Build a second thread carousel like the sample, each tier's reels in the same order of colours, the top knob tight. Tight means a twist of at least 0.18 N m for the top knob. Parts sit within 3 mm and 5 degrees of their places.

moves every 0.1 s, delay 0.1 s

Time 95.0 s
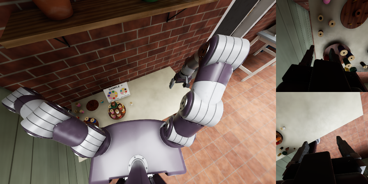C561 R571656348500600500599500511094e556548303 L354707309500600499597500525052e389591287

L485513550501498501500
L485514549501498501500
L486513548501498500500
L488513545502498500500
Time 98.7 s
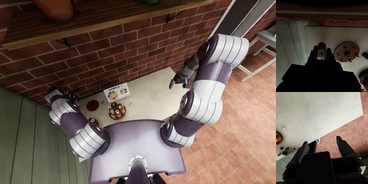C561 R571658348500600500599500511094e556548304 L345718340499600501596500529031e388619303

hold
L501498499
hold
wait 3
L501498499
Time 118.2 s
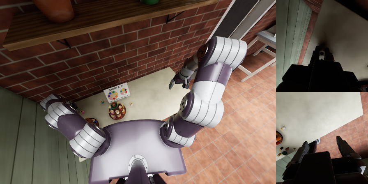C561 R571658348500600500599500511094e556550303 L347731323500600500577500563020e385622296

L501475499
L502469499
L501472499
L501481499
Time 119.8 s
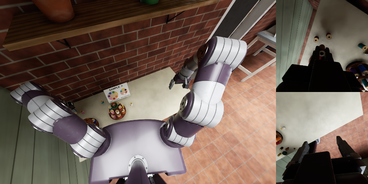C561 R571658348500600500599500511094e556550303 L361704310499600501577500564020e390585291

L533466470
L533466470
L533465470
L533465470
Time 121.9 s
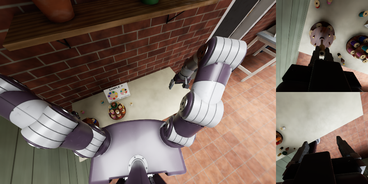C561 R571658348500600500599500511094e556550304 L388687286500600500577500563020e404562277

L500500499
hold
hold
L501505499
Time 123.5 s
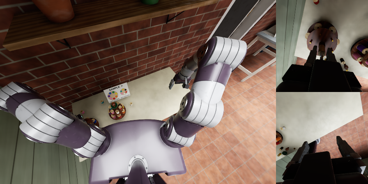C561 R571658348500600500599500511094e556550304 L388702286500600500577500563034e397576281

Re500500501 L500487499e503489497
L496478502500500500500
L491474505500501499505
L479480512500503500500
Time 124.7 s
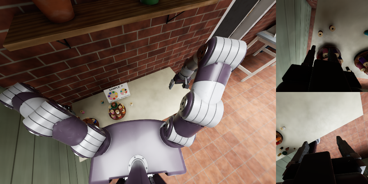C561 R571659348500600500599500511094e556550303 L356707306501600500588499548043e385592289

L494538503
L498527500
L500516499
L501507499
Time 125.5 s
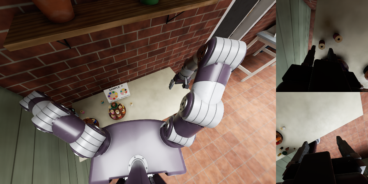C561 R571659348500600500599500511094e556550303 L353723308500600500589500546043e382605290

L501503499
L501508499
L501516499
L501521499
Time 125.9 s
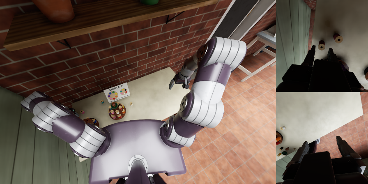C561 R571659348500600500599500511094e556550303 L353726308500600500589500546043e382609290

L501519499
L501512499
L501505499
hold
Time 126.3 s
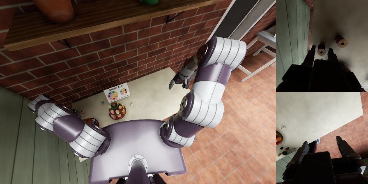C561 R571659348500600500599500511094e556550303 L353733307500600500589500546043e382615290

hold
L501499499500500500481
hold
L500499499
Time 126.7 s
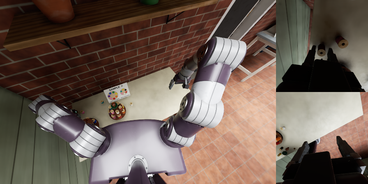C561 R571659348500600500599500511094e556550303 L353733307500600500589500546026e382615291

hold
hold
L501499499500500501490
L501499499500500501490
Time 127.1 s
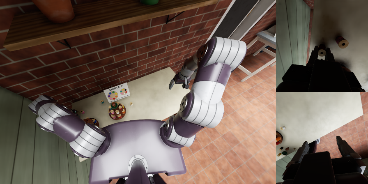C561 R571659348500600500599500511094e556550303 L353733307500600500589500546026e382615291

L501498500500500500490
L501493500
L501486499
L501476499
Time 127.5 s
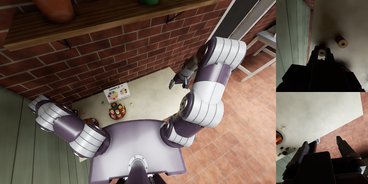C561 R571659348500600500599500511094e556550303 L353732307500600500589500546026e382612291

L501469499
L502473499
L502482499
L501491499
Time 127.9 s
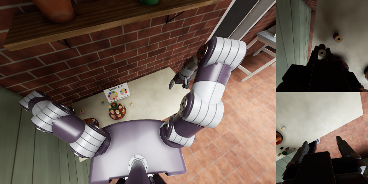C561 R571659348500600500599500511094e556550304 L353721307499600500589500546026e383602290

L500496499
hold
hold
L501494499
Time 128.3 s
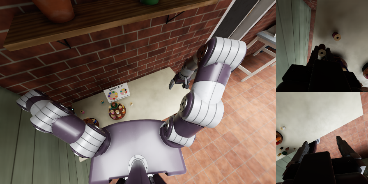C561 R571659348500600500599500511094e556550303 L353720307500600500589500546026e383601290

L502488499
L503479497
L505471493
L511465483
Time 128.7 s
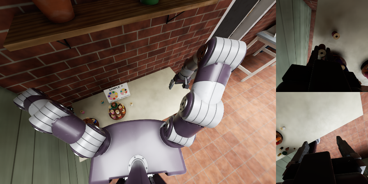C561 R571659348500600500599500511094e556550303 L354714306499600500589500546026e384593289

L518464472
L524470463
L528478457500501499500
L531483456
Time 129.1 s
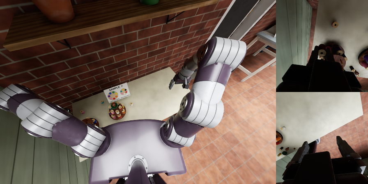C561 R571659348500600500599500511094e556550303 L362700294499600501589500546026e388578280

L534486458
L538489465
L540492473499501499500
L537496482
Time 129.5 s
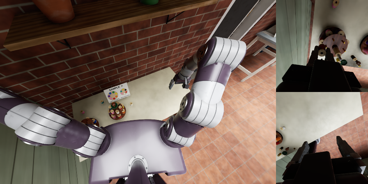C561 R571659348500600500599500511094e556550304 L377695279499600501589500545026e394569272

L531500490
L519504495
L509506497
L503505499
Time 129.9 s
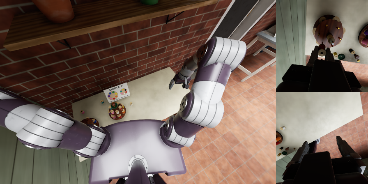C561 R570659348500600500599500511094e555550304 L387695275500600500590500545026e397570271

hold
hold
hold
L500506498
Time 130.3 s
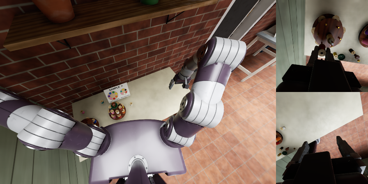C561 R571659348500600500599500511094e556550304 L387697275500600500590500545026e398570271

L499512498
L498511499
L499506499
L500504499
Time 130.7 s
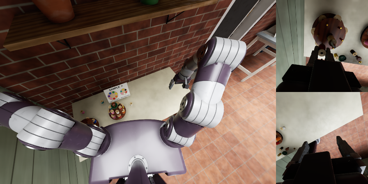C561 R571659348500600500599500511094e556550304 L387701275500600500589500545026e397575271

L501503500
hold
hold
hold
L501504499
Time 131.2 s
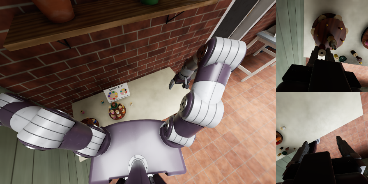C561 R571659348500600500599500511094e556550304 L387702275500600501589500545026e397576271

L501508499
L501510499
L500510499
L500508499
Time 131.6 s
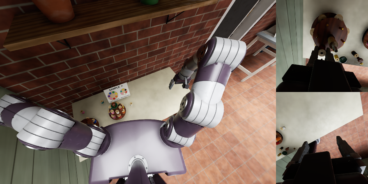C561 R571659348500600500599500511094e556550304 L387706275500600500590500545026e397580271

L500505499500500500515
L501502499500500500509
hold
hold
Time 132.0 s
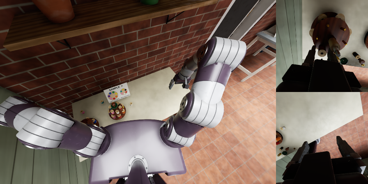C561 R571659348500600500599500511094e556550304 L387708275500600500589500545035e397581271

L500498500
L500494499
L501488499
L504480500
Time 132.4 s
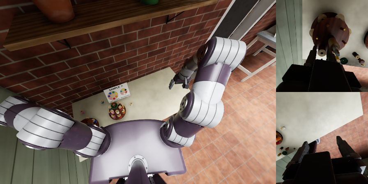C561 R571659348500600500599500511094e556550304 L387706275500600500589500545035e397579271

L510472501499501498505
L525472504497502495500
L539476508496503492500
L544483515496505493500
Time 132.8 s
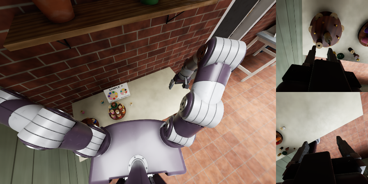C561 R571659348500600500599500511094e556550304 L397694277506600497590496543040e400568276

L541489522496506496503
L531498532497506499500
L519507542499506501500
L507515547500506501500
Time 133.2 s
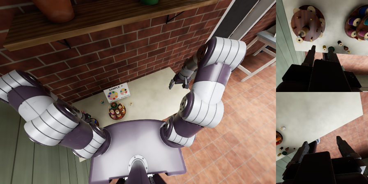C561 R570659348500600500599500511094e555550304 L409693289508599492593496536043e409567292

L499519548501506501500
L495519546503505502500
L494517542504504502500
L494517542504504502500
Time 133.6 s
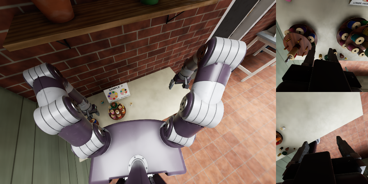C561 R571659348500600500599500511094e556550303 L409701308504600493596498528043e413575303

L495520545504504502500
L494521549504505502500
L493521550504505502500
L493521549504505502500
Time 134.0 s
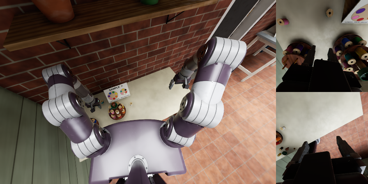C561 R570659348500600500599500511094e555550303 L406710331501600497598500521043e415587313

L493521547503504501500
L494519540503504500500
L495517531502503500500
L497515519
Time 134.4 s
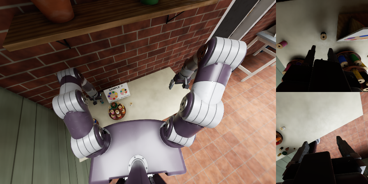C561 R571659348500600500599500511094e556550303 L403718346500600500599500516043e416599319

L499512509501501501500
L500508502
hold
L500500499
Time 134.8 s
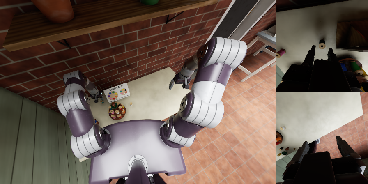C561 R571659348500600500599500511094e555550303 L403723350500600500599500515043e416603320

hold
hold
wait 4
L500504499
L500510499
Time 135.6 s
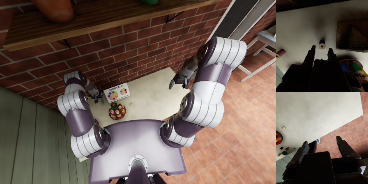C561 R571659348500600500599500511094e555550303 L402723350499600500599500515043e416604320

L500518499
L500522500
L500519499
L500512499
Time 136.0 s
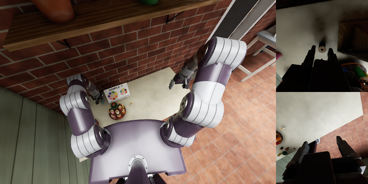C561 R571659348500600500599500511094e556550303 L402732350500600500599500515043e416612321

L501506499
L501501499
hold
L500499499500500500481
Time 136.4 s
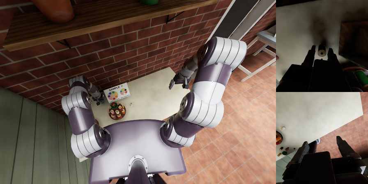C561 R571659348500600500599500511094e555550303 L403734350500600500599500515043e416614321

hold
hold
hold
L501499499501500500490
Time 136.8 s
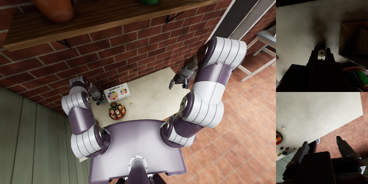C561 R571659348500600500599500511094e556550303 L403734350500600500599500515027e416614321

L501499499501500500490
L500498499500500500490
L500493499
L500487499
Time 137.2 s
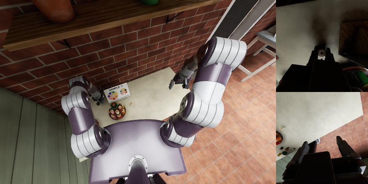C561 R571659348500600500599500511094e555550303 L403733350500600501599500515026e416613321

L500477499
L500470500
L500473500
L501481499
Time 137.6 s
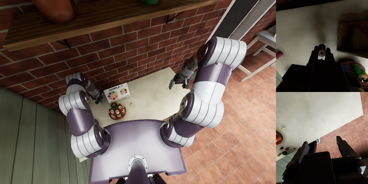C561 R571659348500600500599500511094e556550303 L403723350499600501599501515026e416603320

L500491499
L500497499
L500499499
hold
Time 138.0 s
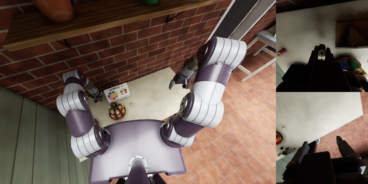C561 R571659348500600500599500511094e556550303 L403720350500600500599500515026e417601320

hold
L500494498
L499489496
L497484487
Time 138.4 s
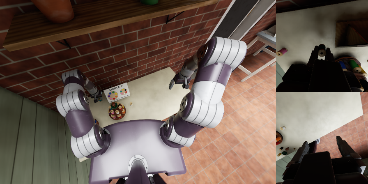C561 R571659348500600500599500511094e555550303 L402717349499600501599500515026e417599319

L494481475
L490480462
L487481453499499500500
L487481449
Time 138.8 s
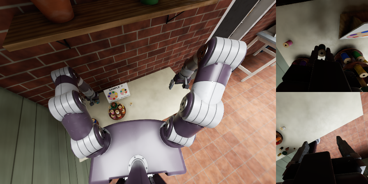C561 R571659348500600500599500511094e556550303 L398709333499600501599500515026e412588312

L488481448499499500500
L488480448
L486479449499499499500
L486480452
